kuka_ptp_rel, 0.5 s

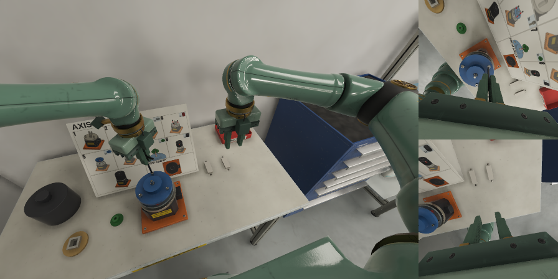R joints 85 47 -80 113 126 -118 107, 422 -202 261, 0 0 -100, -2 -100 0, 30. L joints 105 20 -109 95 126 -88 146, 459 65 239, 0 -1 -100, 75 -66 0, 4. Torso joints 411. Base. Camera 119 -25 630, 66 -21 -72, -31 -95 0

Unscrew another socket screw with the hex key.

R: PTP_REL {A1 0.01, A2 0.02, A3 0.00, A4 0.07, A5 0.00, A6 0.00, A7 0.05}
L: PTP_REL {A1 -7.42, A2 1.53, A3 9.88, A4 -0.01, A5 -2.61, A6 -10.28, A7 -53.15}
L: GRIP(0.0)
